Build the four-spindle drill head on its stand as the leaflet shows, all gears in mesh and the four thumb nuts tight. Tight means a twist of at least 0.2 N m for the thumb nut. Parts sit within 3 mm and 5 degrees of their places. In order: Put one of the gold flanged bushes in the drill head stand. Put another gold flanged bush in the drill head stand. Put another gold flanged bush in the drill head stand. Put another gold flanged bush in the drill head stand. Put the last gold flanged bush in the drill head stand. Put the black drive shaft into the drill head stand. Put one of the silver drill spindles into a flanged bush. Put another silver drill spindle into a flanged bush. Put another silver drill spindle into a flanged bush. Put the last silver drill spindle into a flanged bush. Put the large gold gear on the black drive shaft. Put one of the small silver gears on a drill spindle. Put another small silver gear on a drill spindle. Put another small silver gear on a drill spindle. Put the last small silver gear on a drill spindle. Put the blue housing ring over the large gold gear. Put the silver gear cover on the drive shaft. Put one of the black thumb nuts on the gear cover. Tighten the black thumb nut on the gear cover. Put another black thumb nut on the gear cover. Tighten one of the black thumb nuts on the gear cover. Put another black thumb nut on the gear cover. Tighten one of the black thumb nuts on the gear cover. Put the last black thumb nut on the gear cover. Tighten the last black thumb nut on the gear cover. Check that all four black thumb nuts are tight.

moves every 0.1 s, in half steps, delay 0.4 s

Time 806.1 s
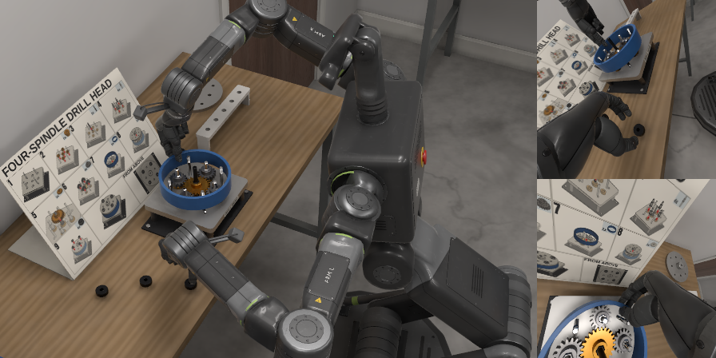C543 R442820605518595475446531578000t513538624i522552625m504554625r490543556l478542551e494755661 L455834530500600500530500405040t515480625i524426626m506426626r490460566l479461559e514790451

R504504502
hold
hold
hold
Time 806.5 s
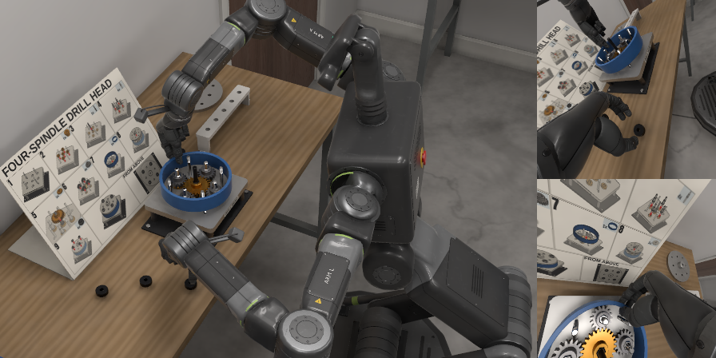C543 R442822605518595475446531578000t513538624i522552625m504554625r490543556l478542551e494756662 L455834530500600500530500405040t515480625i524426626m506426626r490460566l479461559e514790451

hold
hold
Rt506539478i497482491
hold
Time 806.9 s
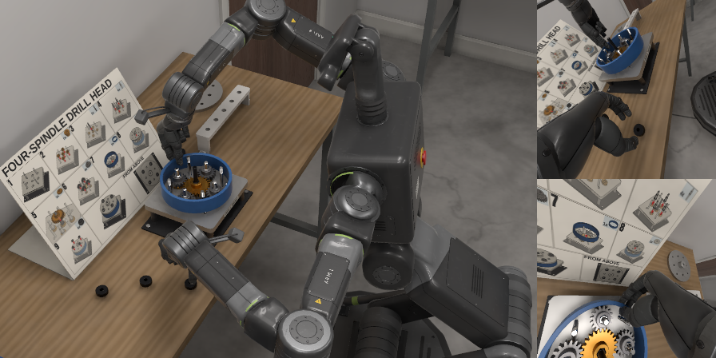C543 R442822605518595475446531578000t513538624i522552625m504554625r490543556l478542551e494757662 L455834530500600500530500405040t515480625i524426626m506426626r490460566l479461559e514790451

hold
R501496502i494481490
R501498502499500498500
R500500500
hold
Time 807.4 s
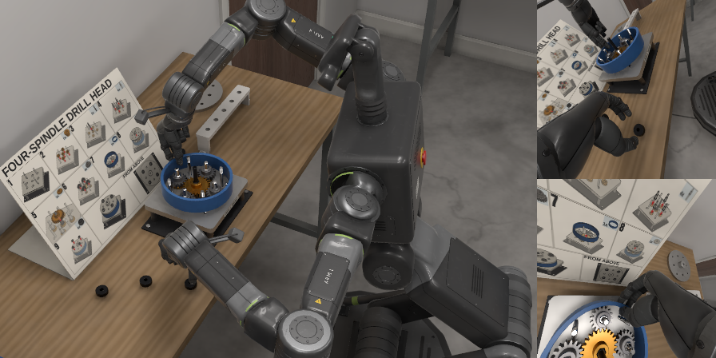C543 R442822605518595475446531578000t513537624i525551625m504554625r490543556l478542551e494757662 L455834530500600500530500405040t515480625i524426626m506426626r490460566l479461559e514790451

R501498502499500498500
hold
R501498502
R501500502
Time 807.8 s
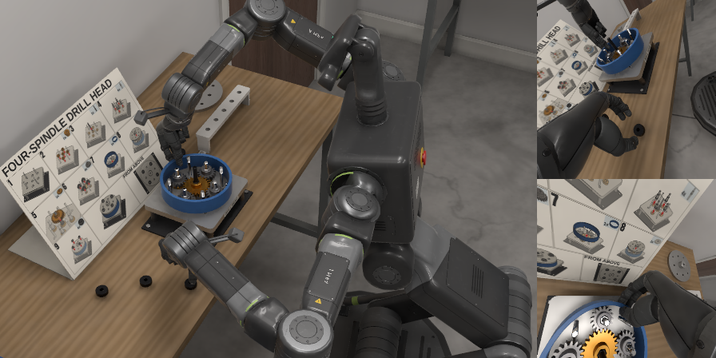C543 R442823605518595475446531578000t513538624i524552625m504554625r490543556l478542551e493757662 L455834530500600500530500405040t515480625i524426626m506426626r490460566l479461559e514790451

R501500502
R501502502
hold
R503502500
R504500502500500500500
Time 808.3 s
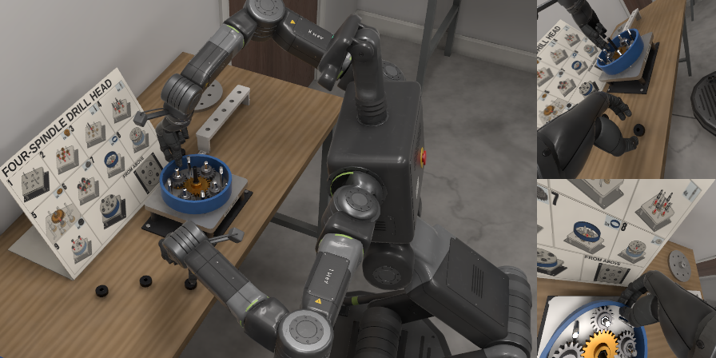C543 R442823605518595475446531578000t513538624i524552625m504554625r490543556l478542551e493758661 L455834530500600500530500405040t515480625i524426626m506426626r490460566l479461559e514790451

R504502502
hold
hold
hold
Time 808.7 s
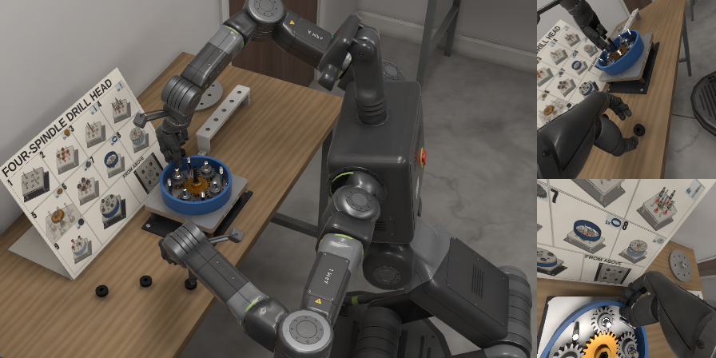C543 R441824605518595475446531578000t513538624i524552625m504554625r490543556l478542551e493758661 L455834530500600500530500405040t515480625i524426626m506426626r490460566l479461559e514790451

hold
hold
hold
hold
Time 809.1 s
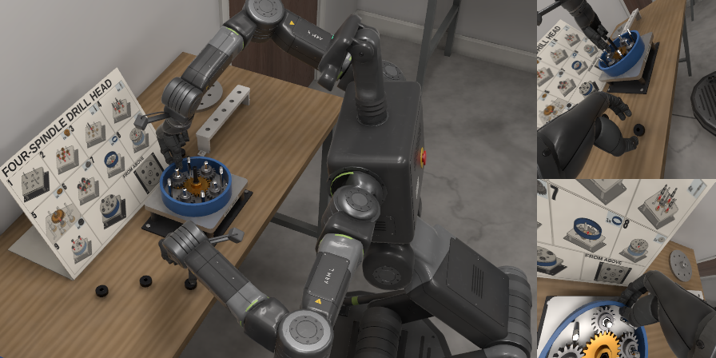C543 R442825605518595476446530579000t513538624i524552625m504553625r490543556l478542551e493758661 L455834530500600500530500405040t515480625i524426626m506426626r490460566l479461559e514790451

hold
R503498503
R503500503500500500500t504531485i496485493m501487493
Rt501511496i499495498m501496498
Rt500499500i501500500m499500500
Ri502501500m498502500
R503500500t500499500i500502500m499503500
Rt500499499i500503500m500503500
Rt500497499i500506500m500505500r500499501l500499501
Rt501497500i500507500m501504501r500500503l500500503
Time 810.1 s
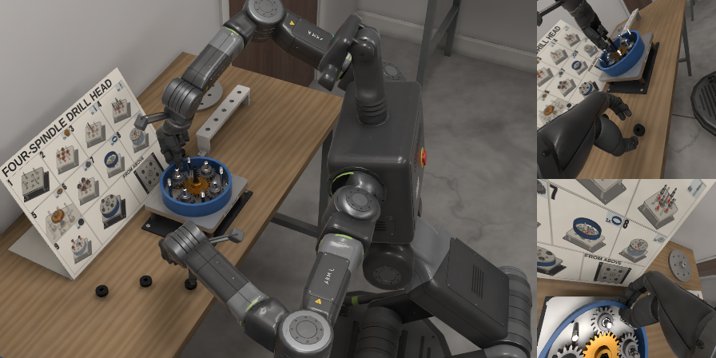C543 R442825605518595476446530579003t513535625i523553625m504554625r490543556l478542551e493758661 L455834530500600500530500405040t515480625i524426626m506426626r490460566l479461559e514790451

Rt501499500i500505500r500499504l500499504
Rm502501500r500497504l501498506
Rt501501501r500497504l501497504
Rm501501500r500498504l500500502
